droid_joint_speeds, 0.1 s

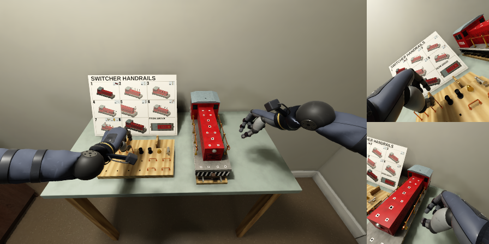R joints 71 71 -70 117 -111 50 -122, 535 -231 976, 4 42 -90, 100 0 5, 4, tips 15 32 125, 16 60 125, 6 43 74, -10 40 66, -21 39 59. L joints 98 57 -125 128 1 -60 109, 548 203 915, 47 -7 -88, -88 3 -47, 7, tips 15 -31 124, 15 -62 125, 7 -43 74, -10 -40 66, -21 -39 60. Torso joints 655. Base. Camera 135 -2 1375, 76 -2 -65, -2 -100 0

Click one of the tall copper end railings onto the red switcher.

[0.00, 0.00, 0.00, 0.00, 0.00, 0.00, 0.00, 0.95, 0.000, 0.000, 0.000, 0.000, 0.000, 0.000, 0.000, 0.000, 0.000, 0.000, 0.000, 0.000, 0.000, 0.000, 0.000, -0.19, -0.08, 0.05, -0.14, -0.01, -0.29, 0.18, 0.93, 0.000, 0.000, 0.000, 0.000, 0.000, 0.000, 0.000, 0.000, 0.000, 0.000, 0.000, 0.000, 0.000, 0.000, 0.000, 0.000, 0.000, 0.000, 0.00]
